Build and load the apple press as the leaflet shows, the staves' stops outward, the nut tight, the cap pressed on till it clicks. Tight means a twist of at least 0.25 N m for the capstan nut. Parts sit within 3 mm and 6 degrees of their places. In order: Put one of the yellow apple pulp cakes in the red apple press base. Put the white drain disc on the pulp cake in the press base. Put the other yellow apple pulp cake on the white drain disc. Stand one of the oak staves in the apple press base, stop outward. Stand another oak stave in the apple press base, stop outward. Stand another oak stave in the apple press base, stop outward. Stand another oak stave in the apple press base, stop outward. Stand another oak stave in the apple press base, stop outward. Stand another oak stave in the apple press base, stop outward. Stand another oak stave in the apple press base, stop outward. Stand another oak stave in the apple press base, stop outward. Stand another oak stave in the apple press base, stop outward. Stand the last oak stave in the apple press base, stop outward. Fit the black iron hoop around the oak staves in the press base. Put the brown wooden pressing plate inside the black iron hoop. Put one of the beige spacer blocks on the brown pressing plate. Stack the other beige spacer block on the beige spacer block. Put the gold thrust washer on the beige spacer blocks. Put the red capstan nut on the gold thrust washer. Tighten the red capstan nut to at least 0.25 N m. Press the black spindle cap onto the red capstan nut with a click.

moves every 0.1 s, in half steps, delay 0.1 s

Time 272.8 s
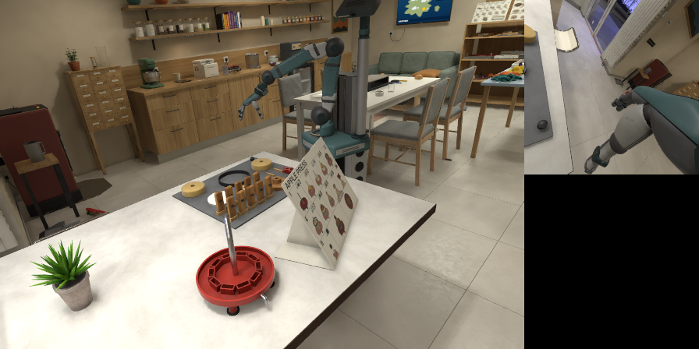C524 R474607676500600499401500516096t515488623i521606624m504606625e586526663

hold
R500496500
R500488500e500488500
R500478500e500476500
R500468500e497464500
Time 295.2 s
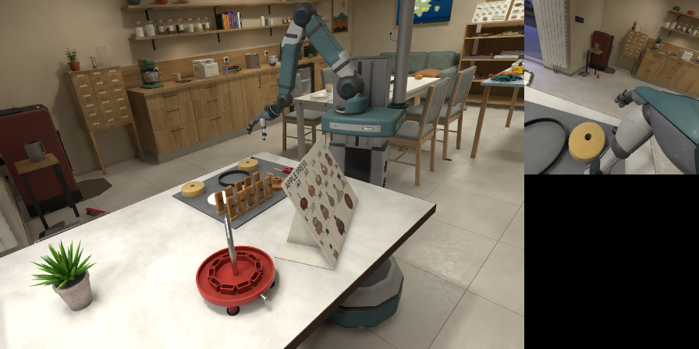C524 R480610624462590477443496582096t515478618i521615618m504616620e550484599

R499388499
R500404500
R499428499
R499452499
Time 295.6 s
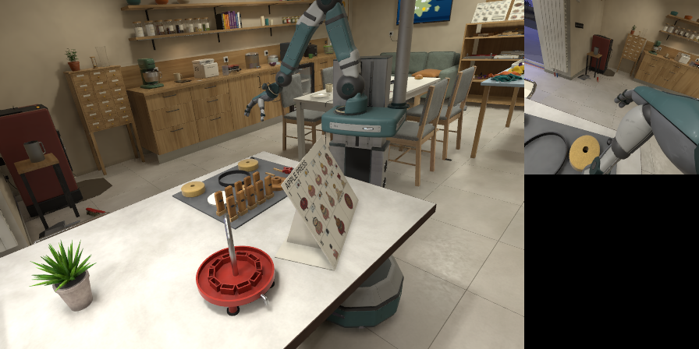C524 R481590624462590477442496582096t515478618i521615618m504616620e569477590

R497476500
hold
hold
hold
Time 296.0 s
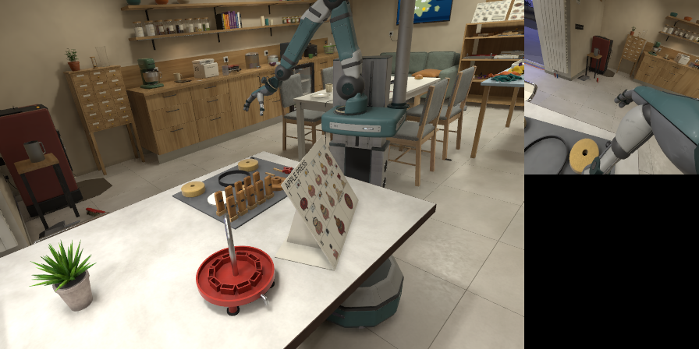C524 R480587624462590477442496582096t515478618i521615618m504616620e572476589

hold
B499500499
B493500495
B480500487
R503498503 B465501479
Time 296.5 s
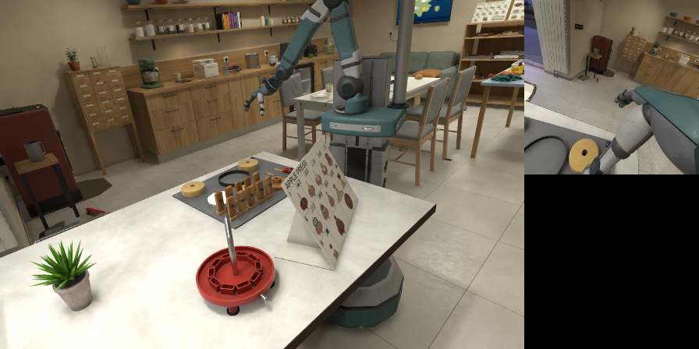C524 R481587626462590478443496582096t515478618i521615618m504616620e574476592

B453501472
B444501468
R500500500 B440502465
B438502462
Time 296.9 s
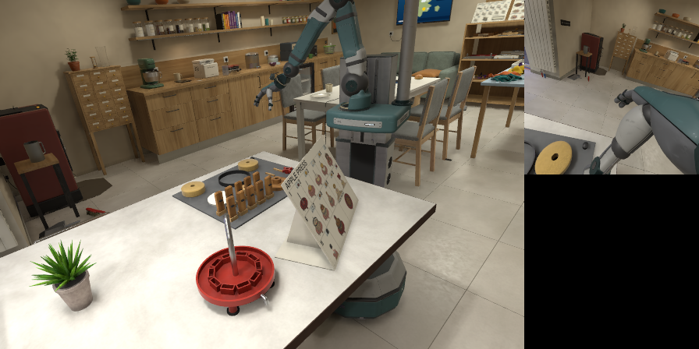C524 R494587649460590480449496586096t515478618i521615618m504616620e583476606

B441502464
B449501469
B459501475
B472501483
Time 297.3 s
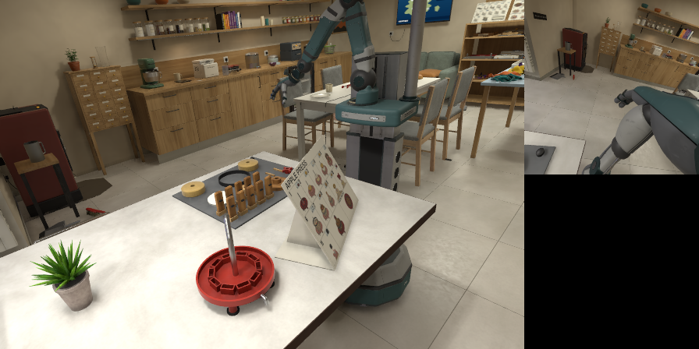C524 R515587679458590484459497591096t515478618i521615618m504616620e598476628

B486500491
B499500493
B508500483
B514500468
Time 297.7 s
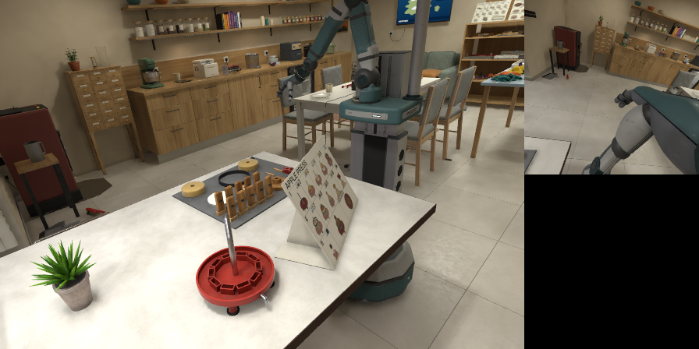C524 R522587688458590486462497592096t515478618i521615618m504616620e603476634

B520499453
B524499441
R500500500 B528498432
B531498427
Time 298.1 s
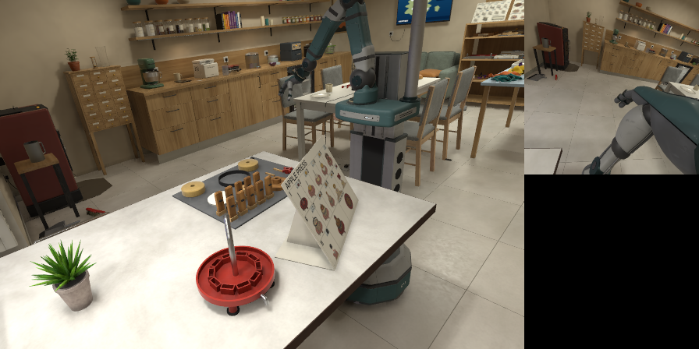C524 R523587697456590492476496597096t515478618i521615618m504616620e595476631

B532498425
B532498424
B531498426
B529498432
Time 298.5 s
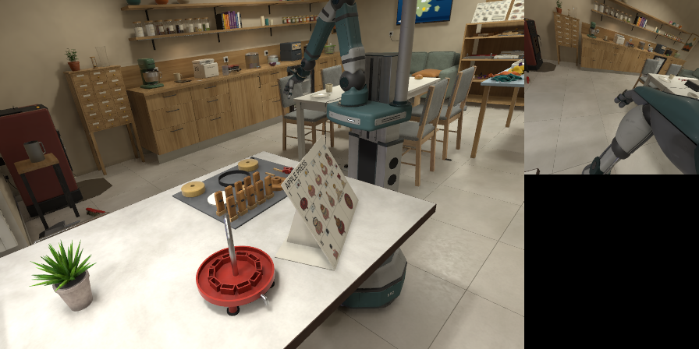C524 R528587708456590501495496600096t515478618i521615618m504616620e587476629

B525499441
B521499452
R501500501 B515499465
R500500500 B509500479
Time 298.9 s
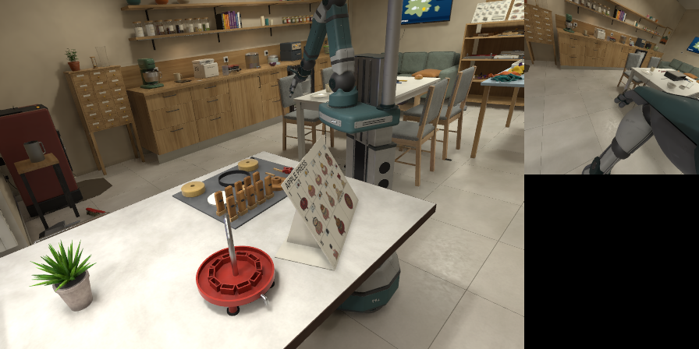C524 R535587718457590509514496599096t515478618i521615618m504616620e577476629

R500500500 B503500495
B503500509
B506500523
R496500499 B510500535
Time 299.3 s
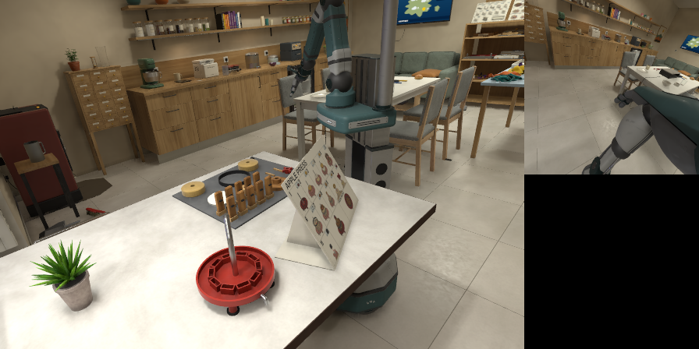C524 R535587718457590510516496599096t515478618i521615618m504616620e576476629

B513500546
B516501555
R501500499 B518501565
B520501571
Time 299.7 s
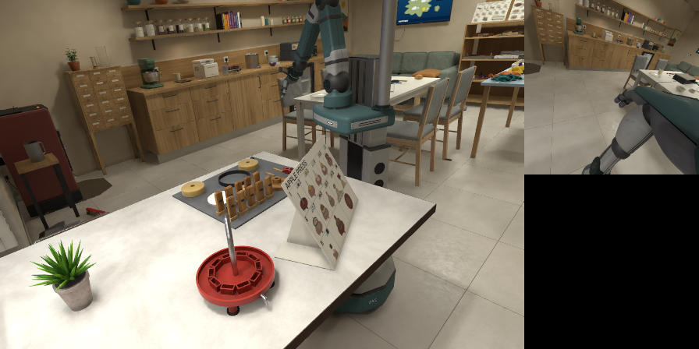C524 R517587708456590504503497600096t515478618i521615618m504616620e570476625

R499500499 B522501575
B523502579
R499500499 B523502581
B523502578
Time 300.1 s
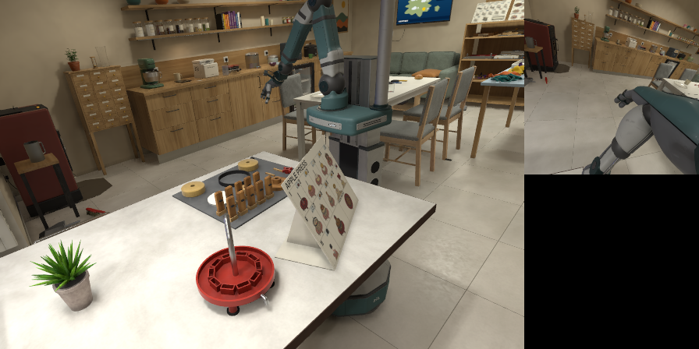C524 R491587685456590495481497598096t515478618i521615618m504616620e561476616

B522501574
B520501569
B518501563
B516501555
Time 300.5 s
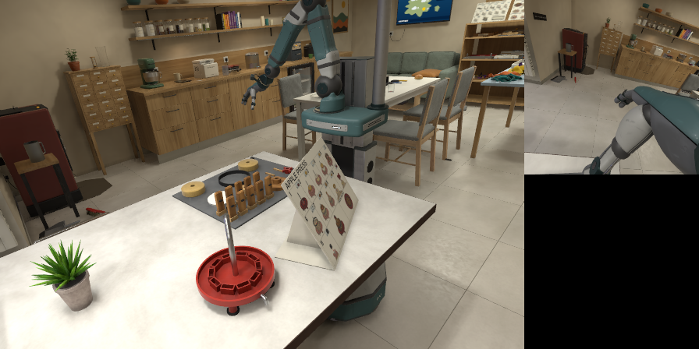C524 R470587658458590485460497592096t515478618i521615618m504616620e553476605

B513501544
R500500500 B509500532
B506500519
R501500501
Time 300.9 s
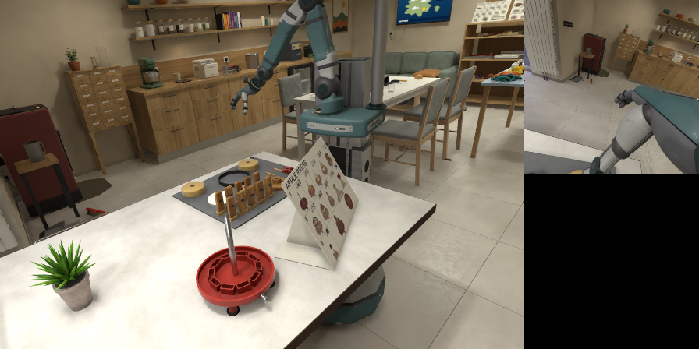C524 R461587638461590480448496585096t515478618i521615618m504616620e550476598

R501500501
hold
hold
hold
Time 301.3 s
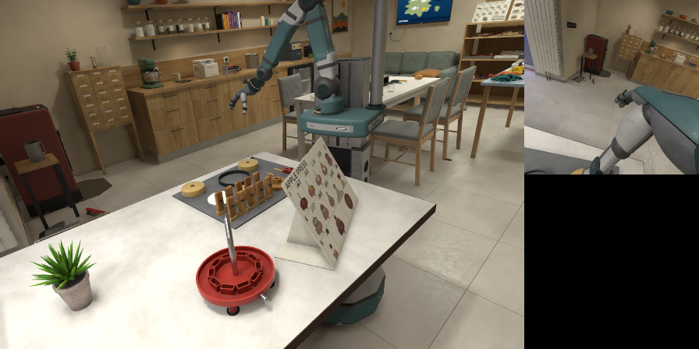C524 R460587637461590479447496585096t515478618i521615618m504616620e550476597

R500502500
R502518494500498500500
R505540488501496499500
R507566483501494499500
